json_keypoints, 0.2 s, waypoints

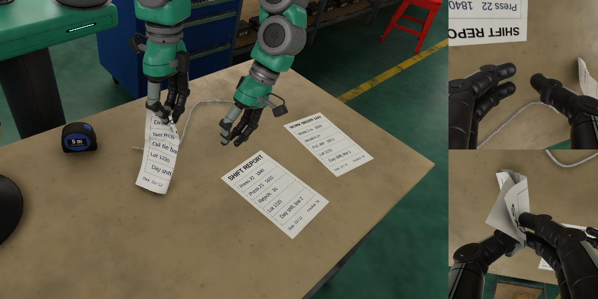R 726 -22 178, 13 -3 -99, -15 99 -5, 0, tips 0 -7 147, 12 3 148, -12 3 147. L 794 106 86, -4 -38 -93, -8 -92 38, 15, tips 0 16 146, 12 -16 147, -12 -16 147. Camera 1099 -372 602, -39 60 -70, 74 66 14
{"right": {"points": [709.6, -17.9, 296.4, 727.1, -31.8, 178.0, 724.1, -12.1, 177.0], "thumb": [0.0, -7.3, 146.5], "index": [11.5, 3.1, 147.8], "middle": [-11.5, 3.4, 147.4]}, "left": {"points": [799.0, 151.1, 197.5, 792.8, 90.1, 93.0, 795.5, 122.1, 79.9], "thumb": [0.0, 16.2, 145.6], "index": [11.5, -15.6, 146.8], "middle": [-11.5, -15.6, 146.8]}}

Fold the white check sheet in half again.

{"right": {"points": [707.5, -23.9, 299.3, 724.1, -36.9, 180.8, 723.8, -16.9, 180.2], "thumb": [0.0, 5.9, 140.6], "index": [11.5, -8.0, 142.7], "middle": [-11.5, -6.6, 142.8]}, "left": {"points": [799.0, 151.3, 197.5, 792.7, 90.2, 92.9, 795.5, 122.3, 79.8], "thumb": [0.0, 16.3, 145.6], "index": [11.5, -15.3, 146.7], "middle": [-11.5, -14.9, 147.0]}}
